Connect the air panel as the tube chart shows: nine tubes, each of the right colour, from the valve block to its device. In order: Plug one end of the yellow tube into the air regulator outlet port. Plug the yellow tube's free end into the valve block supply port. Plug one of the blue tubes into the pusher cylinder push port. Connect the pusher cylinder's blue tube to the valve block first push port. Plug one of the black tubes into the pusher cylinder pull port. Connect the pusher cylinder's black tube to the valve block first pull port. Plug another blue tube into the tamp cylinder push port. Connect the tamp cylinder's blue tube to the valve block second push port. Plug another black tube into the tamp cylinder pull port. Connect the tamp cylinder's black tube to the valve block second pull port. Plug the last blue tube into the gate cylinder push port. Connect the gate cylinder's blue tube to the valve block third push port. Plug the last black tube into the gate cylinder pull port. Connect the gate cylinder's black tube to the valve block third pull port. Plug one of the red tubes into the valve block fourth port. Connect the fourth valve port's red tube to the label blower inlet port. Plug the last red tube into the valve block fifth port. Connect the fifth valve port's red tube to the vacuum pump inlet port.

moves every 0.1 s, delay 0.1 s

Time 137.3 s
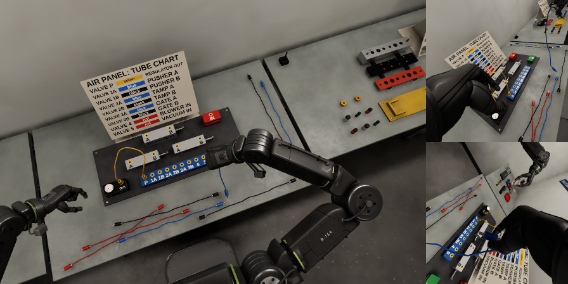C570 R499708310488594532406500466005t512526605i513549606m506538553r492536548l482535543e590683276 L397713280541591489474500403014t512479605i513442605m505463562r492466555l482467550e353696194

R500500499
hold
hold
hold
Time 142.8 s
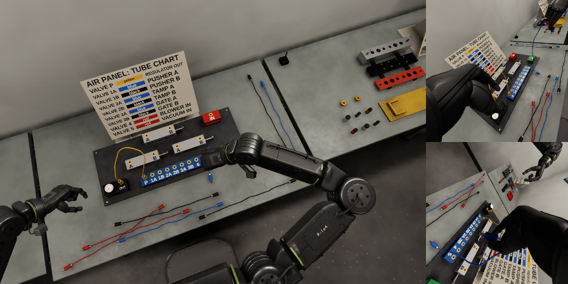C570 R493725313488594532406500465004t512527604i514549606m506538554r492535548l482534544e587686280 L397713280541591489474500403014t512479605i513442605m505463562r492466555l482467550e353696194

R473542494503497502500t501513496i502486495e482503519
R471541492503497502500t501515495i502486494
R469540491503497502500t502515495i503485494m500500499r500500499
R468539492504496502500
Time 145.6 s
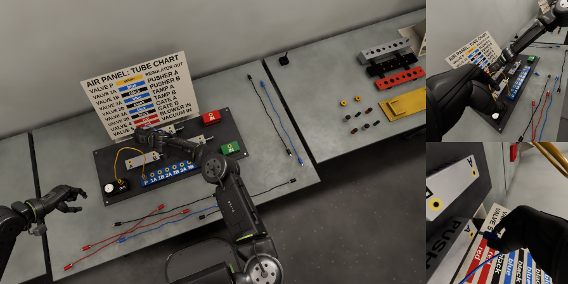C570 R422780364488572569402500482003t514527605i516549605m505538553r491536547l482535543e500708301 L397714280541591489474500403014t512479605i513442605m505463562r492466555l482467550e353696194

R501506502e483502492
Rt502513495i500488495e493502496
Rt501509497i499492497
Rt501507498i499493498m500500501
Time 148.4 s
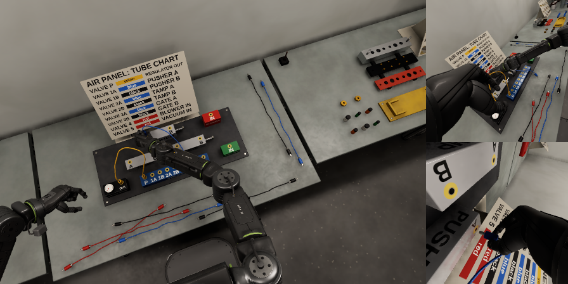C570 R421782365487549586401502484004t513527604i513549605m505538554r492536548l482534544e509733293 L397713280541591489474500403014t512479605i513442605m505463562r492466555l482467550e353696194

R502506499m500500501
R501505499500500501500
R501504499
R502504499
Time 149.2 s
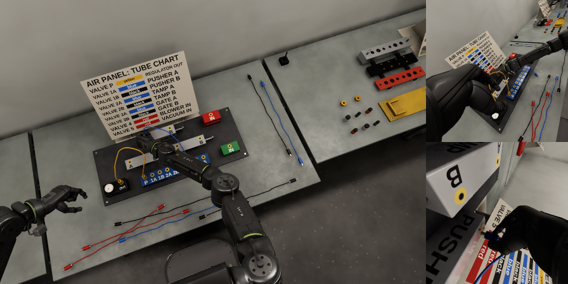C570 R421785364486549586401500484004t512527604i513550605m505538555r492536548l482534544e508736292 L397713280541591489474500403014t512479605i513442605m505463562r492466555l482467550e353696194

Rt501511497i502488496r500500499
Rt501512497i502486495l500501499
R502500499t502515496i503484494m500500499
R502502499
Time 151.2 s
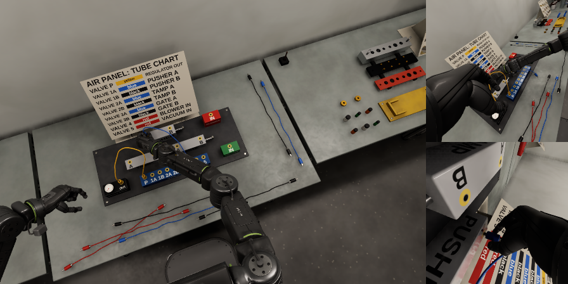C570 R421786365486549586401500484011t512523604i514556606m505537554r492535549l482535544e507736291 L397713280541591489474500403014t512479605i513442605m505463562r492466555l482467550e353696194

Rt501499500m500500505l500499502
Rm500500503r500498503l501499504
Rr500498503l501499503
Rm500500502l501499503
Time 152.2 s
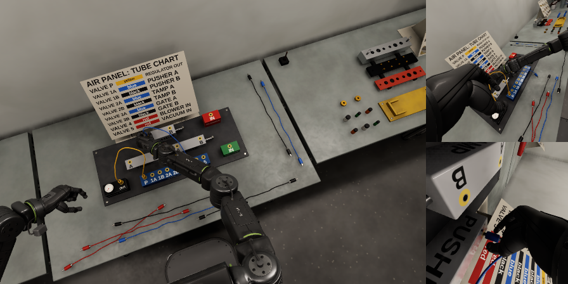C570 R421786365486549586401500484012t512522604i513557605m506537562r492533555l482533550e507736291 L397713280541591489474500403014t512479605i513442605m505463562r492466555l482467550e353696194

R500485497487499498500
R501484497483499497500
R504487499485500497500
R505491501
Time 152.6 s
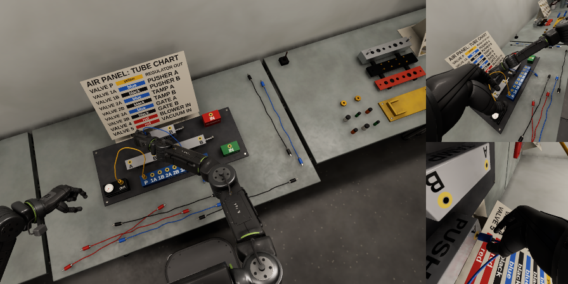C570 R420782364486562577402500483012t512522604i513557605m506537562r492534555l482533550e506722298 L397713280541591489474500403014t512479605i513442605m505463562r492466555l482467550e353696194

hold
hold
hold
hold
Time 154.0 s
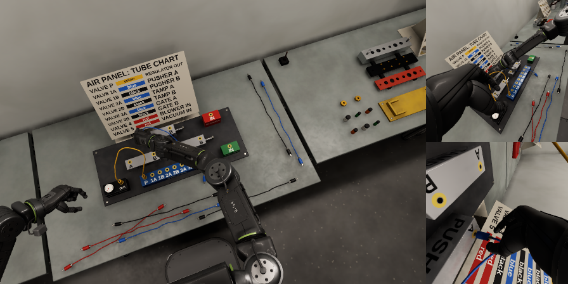C570 R421781364487565575401500483012t512522604i513557605m506537562r492534555l482533550e505718300 L397713280541591489474500403014t512479605i513442605m505463562r492466555l482467550e353696194

Rt501511497i501490497m500500499r500500499l500500499
Rt500504500i500497500m500500501r500500501l500501500
Rt500503501i500498501l500500501
Ri500501502r500500501l500500501
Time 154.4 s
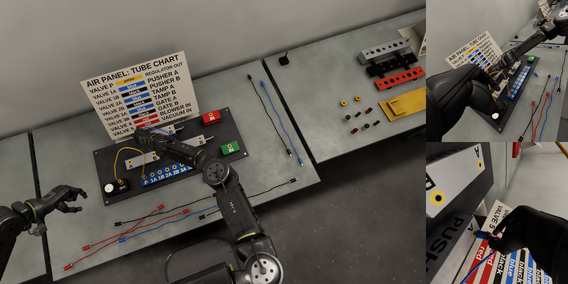C570 R421781365487565575401500483003t513529604i513552605m506537562r492534556l482533550e504718299 L397713280541591489474500403014t512479605i513442605m505463562r492466555l482467550e353696194

Rt500503501i500497501
Rt500506500i500495500
Rt500507500i500494500
Rt500507500i501494500
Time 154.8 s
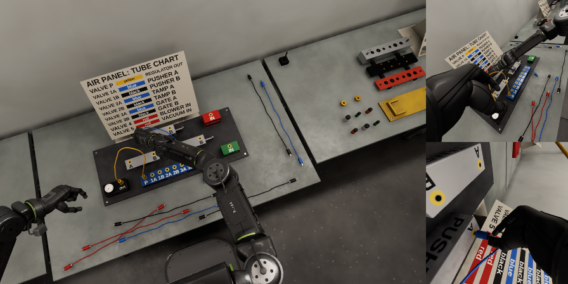C570 R421781365488565575401500483000t513532605i513548606m506537563r492534556l482533550e504718299 L397713280541591489474500403014t512479605i513442605m505463562r492466555l482467550e353696194

Rt500507499i501494499
Rt500508499i501493499
R502501498i501492498
R503503499t500505499i501495499
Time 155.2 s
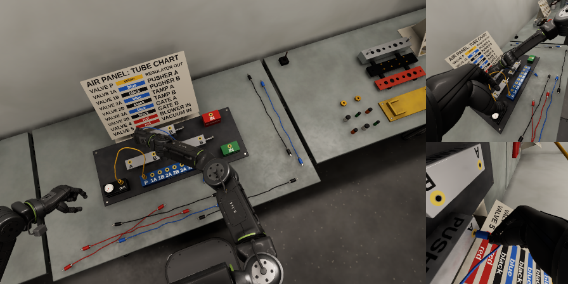C570 R421781365487565575401500483000t512535606i513546606m506537563r492534556l482533550e504718299 L397713280541591489474500403014t512479605i513442605m505463562r492466555l482467550e353696194

R503505499t501516495i502485495m500500498r500500498l500500499
R504506499t503526489i505476489m500500497l501500498
R504507499t504532485i506471484r500500497
R505508499m500500497l501500498
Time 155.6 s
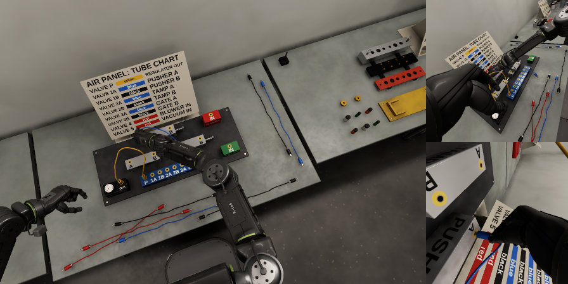C570 R421782364487565575401500483000t512536605i514545606m506537561r492534554l482533549e504718299 L397713279541591489474500403014t512479605i513442605m505463562r492466555l482467550e353696194

R504508500i506472485m500500497r500500498l501500498
R504508500r500500498
R504508500t504529486m500500497r500500498l500500498
R504508499r500500498l500500498
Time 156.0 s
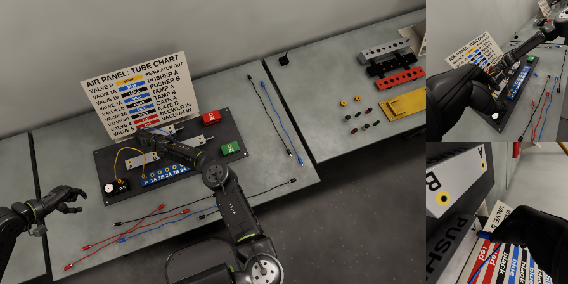C570 R421783365487565575401500483000t510537605i513546606m505537558r492534552l483533547e504719299 L397713279541591489474500403014t512479605i513442605m505463562r492466555l482467550e353696194

R504508499r500500498l500500498
Rm500500498r500500498l500500498
Rm500500498r500500498
R503505499m500500498r500501498l500501499
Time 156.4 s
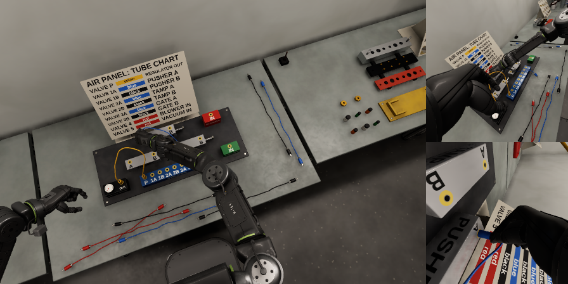C570 R422784365487565575401500483000t510537605i513546606m505538556r492533549l482533545e504720298 L397713280541591489474500403014t512479605i513442605m505463562r492466555l482467550e353696194

Rm500500498l500501499
Rm500500498
Rm500500498r499501499l500501499
R502502499
R500498498
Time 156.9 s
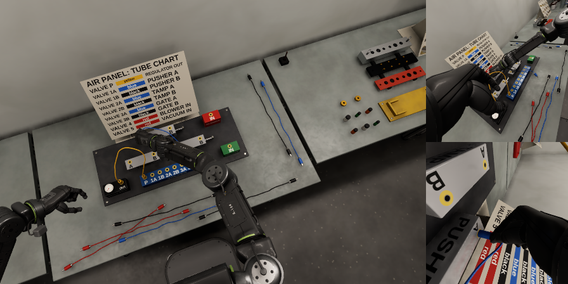C570 R422784365487565575401500483000t510537605i514546606m505538554r492535547l482534543e503720298 L397713279541591489474500403014t512479605i513442605m505463562r492466555l482467550e353696194

R500496498t505526488i505473486
R500496498t504513494i503485493m500500502r500500503l501499502
Rt502498498i500499498m500499504r500499507l501499505
Rt502493499i499504499m500499508l500499506
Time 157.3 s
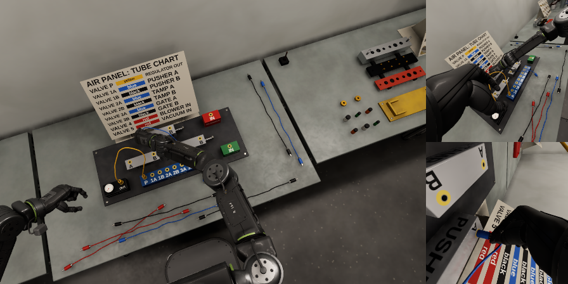C570 R421783365488565575401500484000t512535605i515545606m505538555r491534550l482534545e504719299 L397714280541591489474500403014t512479605i513442605m505463562r492466555l482467550e353696194

Rt501493499i498505500
Rt501494499i499506500m500499505l500500503
Ri499502500m500500502r500500502l500500501
Rt500499500
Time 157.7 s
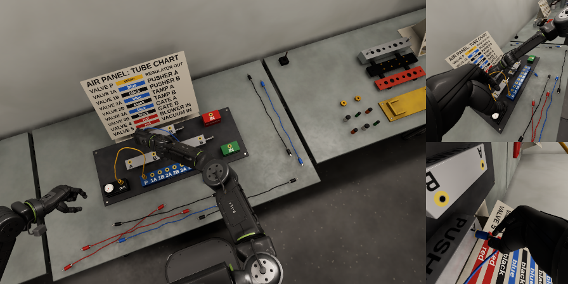C570 R421783365487565575401500483002t513528604i513550605m505537562r491534554l482533550e504719299 L397713280541591489474500403014t512479605i513442605m505463562r492466555l482467550e353696194

R503495493499500500500t500495500i500506500r500500501
R504485483t500493501i500508500
R507468477497501500500
R510452476493502501500
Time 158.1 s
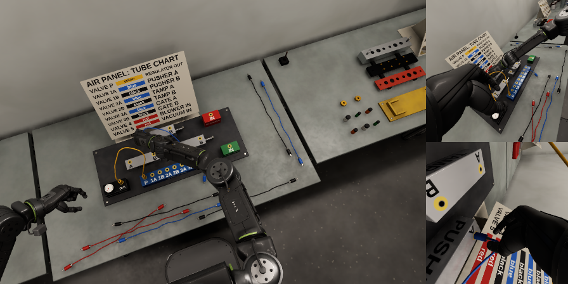C570 R421781362488566574401500483011t513523604i513556605m505537562r491534556l482533550e507719300 L397714280541591489474500403014t512479605i513442605m505463562r492466555l482467550e353696194

R521450477487503501500
R537460478480504501500
R553475478475504502500
R563487479472504502500
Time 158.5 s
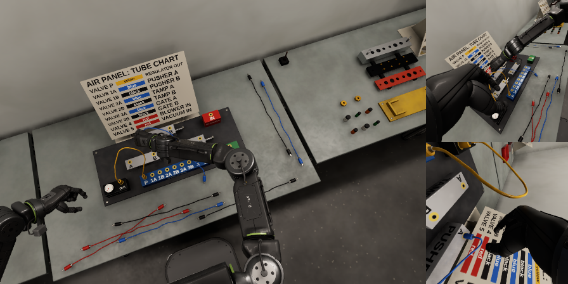C570 R431765353489578561401496488014t513521605i513558605m505537562r491534556l482533550e525707306 L397713280541591489474500403014t512479605i513442605m505463562r492466555l482467550e353696194

R568494478469504503500
R569497478468504504500
R569498478467504505500
R568499479468503505500
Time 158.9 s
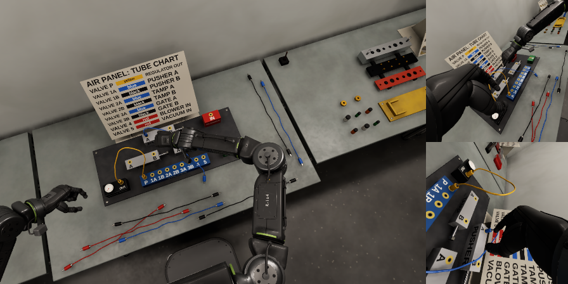C570 R453764345488594532401488496014t513521605i513558605m505537562r491534556l482533550e546700305 L397713280541591489474500403014t512479605i513442605m505463562r492466555l482467550e353696194

R568502479468502506500
R567508479468501507500
R563518481469501508500
R558531483471501508500e527528480
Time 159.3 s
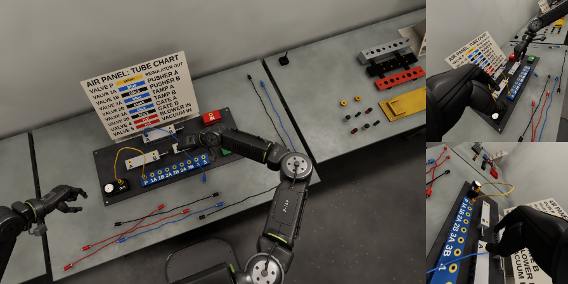C570 R475767337481598497402481504014t513521605i513558605m505537562r491534556l482533550e564708298 L397713280541591489474500403014t512479605i513442605m505463562r492466555l482467550e353696194

R548542486474500507500e513530485
R538549488477500507500e500532490
R525549489481500506500
R515545489486500504500
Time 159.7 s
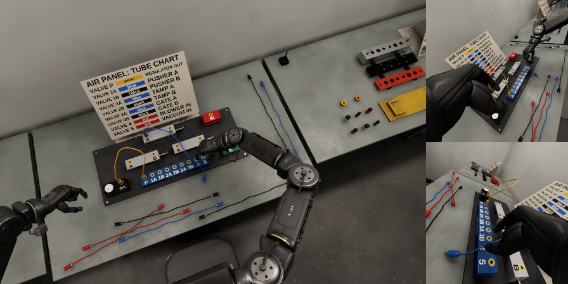C570 R487779332473593473404475509014t513521605i513558605m505537562r491534556l482533550e567715294 L398713280541591489474500403014t512479605i513442605m505463562r492466555l482467550e353696194

R508534490492500502500e489527495
R504520493
R502507496499500500500
R501501499
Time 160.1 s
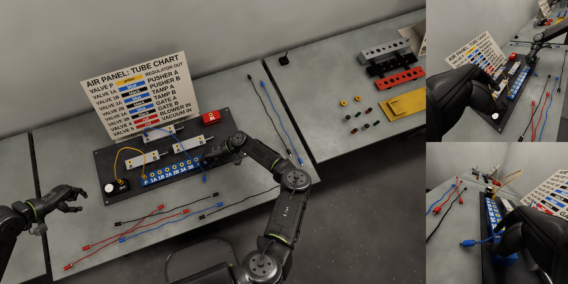C570 R490790329471589464404473512014t513521605i513558605m505537562r491534556l482533550e564725292 L397713280541591489474500403014t512479605i513442605m505463562r492466555l482467550e353696194

hold
hold
R497504488505498494500
R493509477510496488500
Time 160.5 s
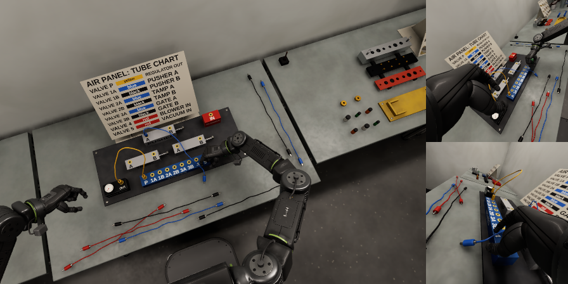C570 R490790329472589464404474511014t513521605i513558605m505537562r491534556l482533550e564724292 L397713280541591489474500403014t512479605i513442605m505463562r492466555l482467550e353696194

R491515469515494483500
R491518470516494482500
R493521477514494486500
R495522485510496490500
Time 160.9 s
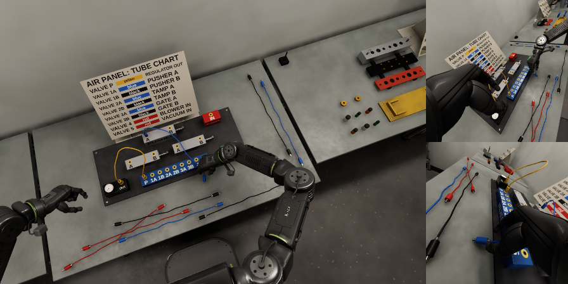C570 R488797320492597479400493502014t513521605i513558605m505537562r491534556l482533550e566720293 L397713280541591489474500403014t512479605i513442605m505463562r492466555l482467550e353696194

R497521492506497495500
R499517496t500504500i500499500
R500510498t500506500i500496500
hold
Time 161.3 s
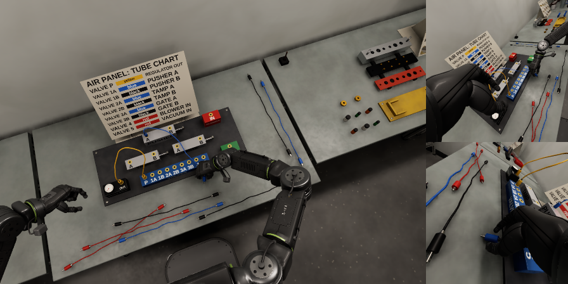C570 R487803319497599484400497499011t513523605i513557605m505537562r491534556l482533550e564722293 L397713280541591489474500403014t512479605i513442605m505463562r492466555l482467550e353696194

R501501499t500505500i500496500
R501500499t500505500i500496500
Rt500505500i500496500
Ri500498500
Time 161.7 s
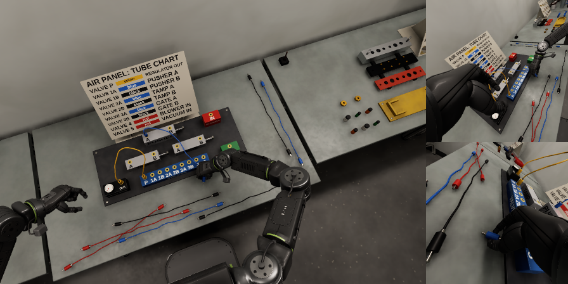C570 R487803318497599484400497499005t513528605i513553606m505537562r491534556l482533550e564722293 L397713280541591489474500403014t512479605i513442605m505463562r492466555l482467550e353696194

Rt500507498i500494498r500500499
Rt501513495i502488496m500500497r500500497l501500498
Rt501517493i502483494
hold
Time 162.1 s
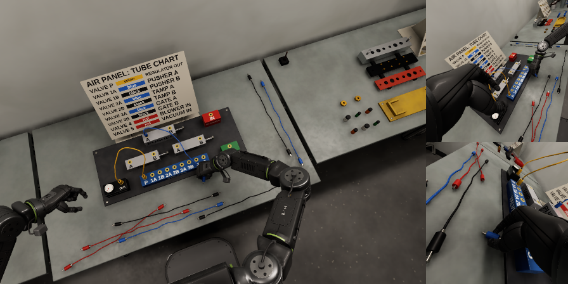C570 R487803318497599484400497499002t513530604i513552605m506537560r491534553l482533548e564722293 L397713280541591489474500403014t512479605i513442605m505463562r492466555l482467550e353696194

Rm500500497r500500498l500500498
Ri503485495r500500498
Rt502516495m500500497r500500498l500500498
hold
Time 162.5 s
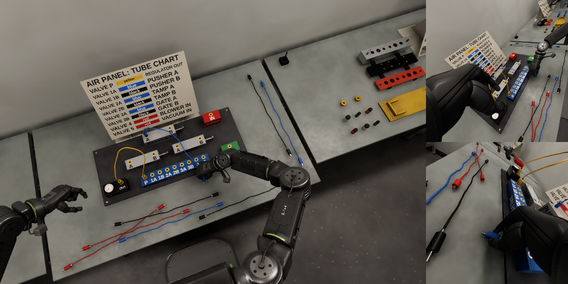C570 R487803318497599484400497499002t513530604i513552605m506537558r492534552l482533547e564722293 L397713280541591489474500403014t512479605i513442605m505463562r492466555l482467550e353696194

Rm500500497r500500498l500501498
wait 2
Rm500501498r500501498l500501498
R500500500
hold
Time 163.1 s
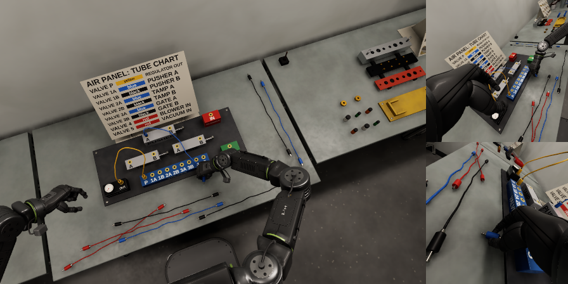C570 R487803318497599484400497499002t513530605i514552605m506538554r492534549l482535544e564722293 L397713280541591489474500403014t512479605i513442605m505463562r492466555l482467550e353696194

hold
R500499500r500501499
hold
hold
